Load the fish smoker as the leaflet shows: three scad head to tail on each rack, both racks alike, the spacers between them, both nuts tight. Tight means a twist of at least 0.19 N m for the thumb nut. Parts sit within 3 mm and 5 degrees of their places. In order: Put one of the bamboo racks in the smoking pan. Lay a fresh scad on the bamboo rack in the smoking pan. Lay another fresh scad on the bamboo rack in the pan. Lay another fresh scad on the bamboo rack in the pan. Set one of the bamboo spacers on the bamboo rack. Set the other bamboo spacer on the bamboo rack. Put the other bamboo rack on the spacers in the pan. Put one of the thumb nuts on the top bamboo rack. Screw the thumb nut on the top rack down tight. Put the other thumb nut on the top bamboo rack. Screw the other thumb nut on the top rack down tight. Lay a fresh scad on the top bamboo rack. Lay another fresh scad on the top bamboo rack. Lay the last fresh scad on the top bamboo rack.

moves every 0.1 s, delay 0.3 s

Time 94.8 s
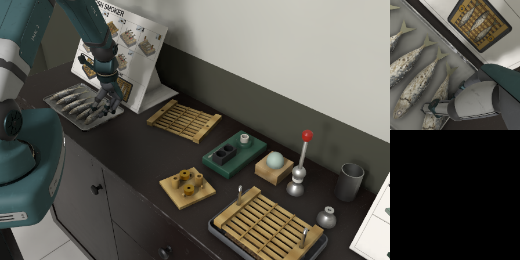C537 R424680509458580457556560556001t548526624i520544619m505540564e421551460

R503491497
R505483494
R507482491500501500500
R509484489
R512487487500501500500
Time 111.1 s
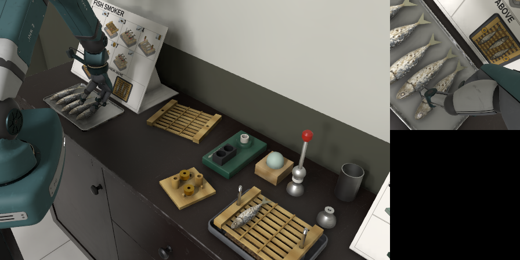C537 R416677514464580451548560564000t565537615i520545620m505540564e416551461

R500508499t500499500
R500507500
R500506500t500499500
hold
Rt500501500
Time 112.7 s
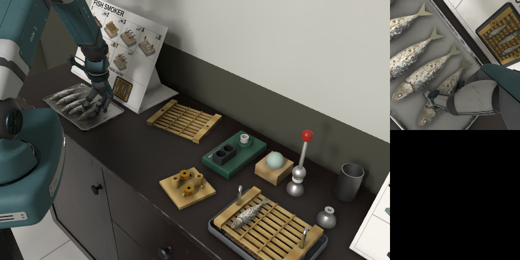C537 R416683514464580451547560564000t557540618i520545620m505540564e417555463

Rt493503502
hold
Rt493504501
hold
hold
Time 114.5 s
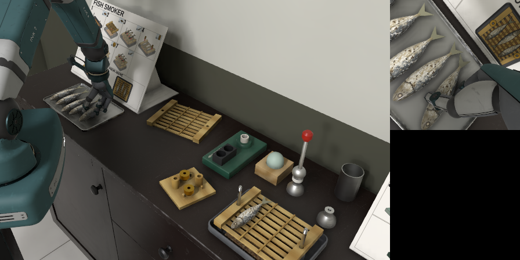C537 R416683514464580451547560564000t555539619i520545620m505540564e417554463

R500493500
R499493499
R499494499
hold
hold
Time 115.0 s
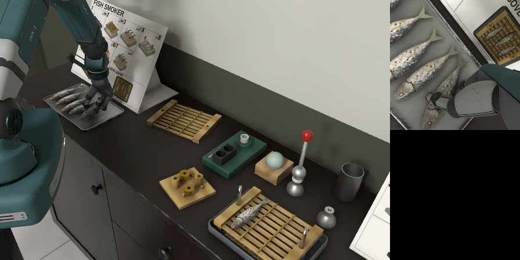C537 R416680513464580451547560564000t553540619i520546620m505540564e416552462

hold
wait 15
Rt492508499
Rt492510499
hold
hold
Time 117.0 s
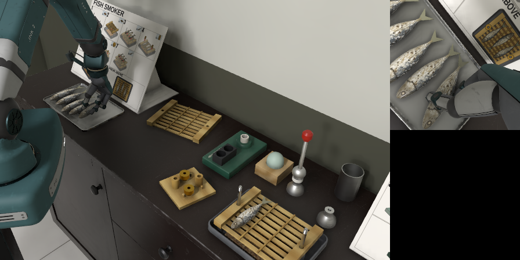C537 R416679513464580451547560564000t553541619i520546620m505540564e416552461

Rt494504500
Rt497503499
Ri500501500
Ri500501500
hold
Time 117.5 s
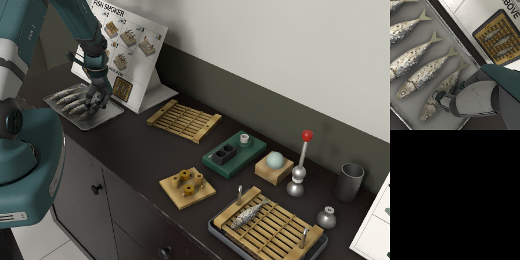C537 R416679513464580451547560564000t547550617i520546620m505540564e416552461

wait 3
Rt501493502
hold
Rt501493502
Rt501495501
hold
Rt501497501
Rt501497501
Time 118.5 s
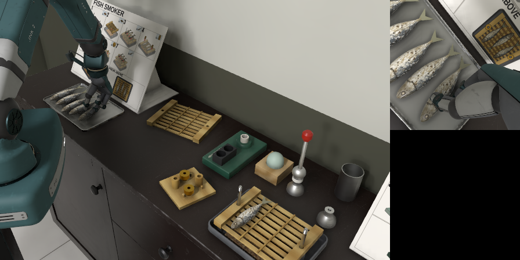C537 R416679513464580451547560564000t548542619i520546620m505540564e416552461

hold
Rt501498501
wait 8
R502499501500499500500t506500498
R504499503500498500500
Rt506500498
Rt505501498
Rt505501498
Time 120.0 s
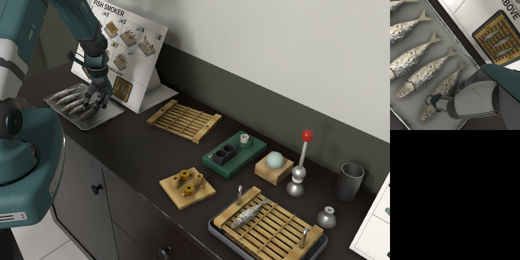C537 R417679514465580451547560565000t554537620i520546620m505540564e417552462

Rt505501497
Rt499500500
Rt505500497
Rt505500498
Rt504500498
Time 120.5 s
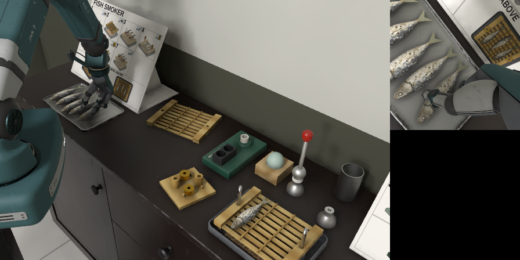C537 R417679514465580451546560565000t560538617i520546620m505540564e417552462

Rt502501499
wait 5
R501502500
R501505499
R500506499
R500507499
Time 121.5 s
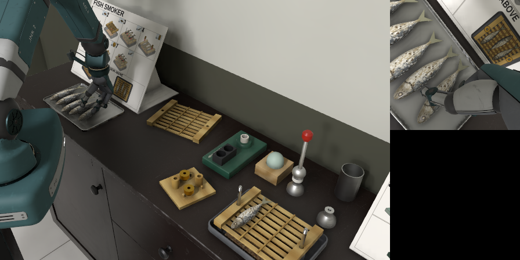C537 R417679514465580451546560565000t565539615i520546620m505540564e417553462

R500507499
R500506500
R500503500
hold
Rt500499500
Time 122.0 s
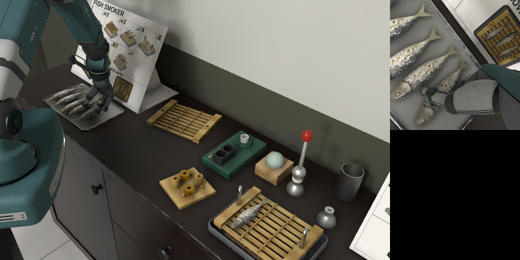C537 R417682514465580450546561565000t565539615i520546620m505540564e417555463

hold
Rt491500504
hold
Rt491501503
Rt491500503
Rt491498503i500499500
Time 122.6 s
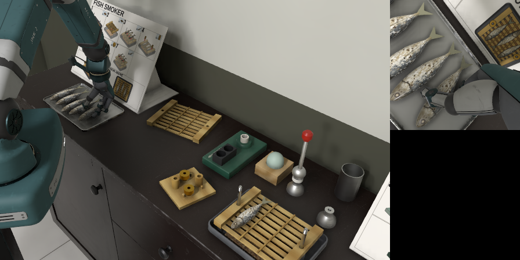C537 R417683514465580451546560565000t559538617i520546620m505540564e417555463

Rt491498503
Rt490498503
Rt490501502
Rt492504501
Rt493507501
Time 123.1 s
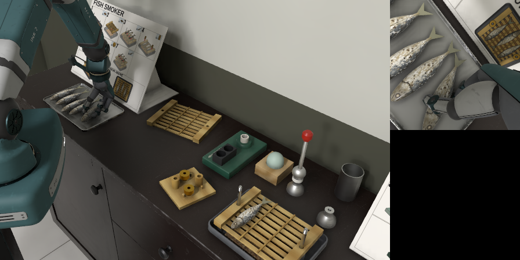C537 R417683514465580451546560565000t553533621i520547620m505540564e417555463

hold
hold
hold
hold
hold
